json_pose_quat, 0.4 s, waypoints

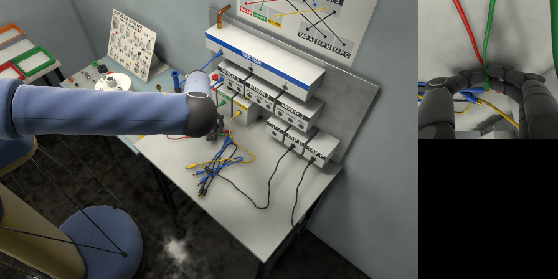R 812 -264 810, 25 -19 -95, 84 53 12, 3, tips 0 -16 159, 15 7 160, -15 13 160. Base. Camera 254 -969 1961, 35 49 -80, 76 -64 -6
{"arm": {"position": [0.812, -0.264, 0.810], "rotation": [0.161, 0.485, 0.859, -0.022], "gripper": 0.003, "thumb": [0.000, -0.016, 0.159], "index": [0.015, 0.007, 0.160], "middle": [-0.015, 0.013, 0.160]}, "base": [0.000, 0.000, 0.000]}

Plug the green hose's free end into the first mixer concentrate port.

{"arm": {"position": [0.802, -0.258, 0.817], "rotation": [0.148, 0.501, 0.853, -0.017], "gripper": 0.000, "thumb": [0.000, -0.013, 0.157], "index": [0.015, 0.004, 0.159], "middle": [-0.015, 0.010, 0.159]}, "base": [0.000, 0.000, 0.001]}
